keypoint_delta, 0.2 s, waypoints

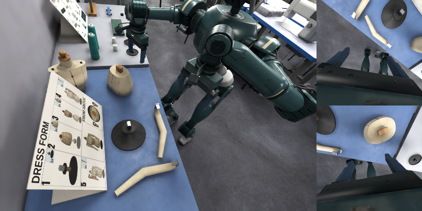R -39 454 659, 0 100 0, -64 0 77, 89. L 181 381 357, 0 100 0, -64 0 77, 110. Base. Camera 704, 12 78 61, 99 -16 0

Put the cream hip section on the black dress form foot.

R481507503484500522516500478 L500500500
